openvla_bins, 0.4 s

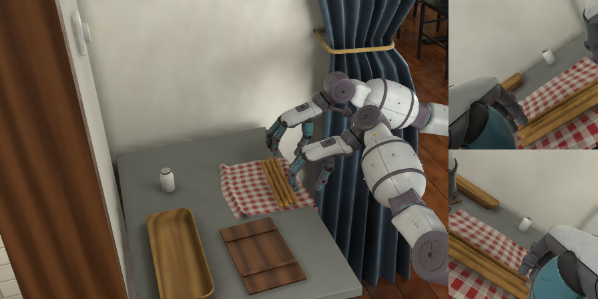R 195 0 1907, -22 86 46, -96 -10 -27, 55, tips 21 20 153, 30 94 155, 6 97 155. L 237 97 1744, -23 86 45, 95 11 28, 53, tips 22 -21 154, 30 -96 155, 6 -93 155. Base. Camera 1912, -9 -85 -52

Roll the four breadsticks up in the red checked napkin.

139 136 136 120 105 166 129 128 128 128 128 128 128 128 128 128 139 135 135 120 105 167 129 128 128 128 128 128 128 128 128 128 128 128 128
